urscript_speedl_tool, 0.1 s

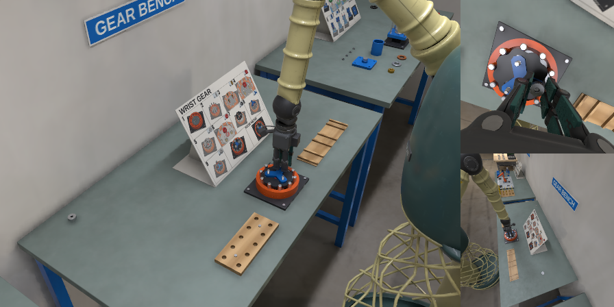R 171 938 1128, 1 100 1, 43 -2 90, 25. Base. Camera 1019, 0 62 78, 100 1 0

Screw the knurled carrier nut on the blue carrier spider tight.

speedl(in_tool([0.000, 0.000, 0.000, 0.00, 0.00, 0.00]), a=5)
rq_move(255)
set_base([0.000, 0.000, 0.00])
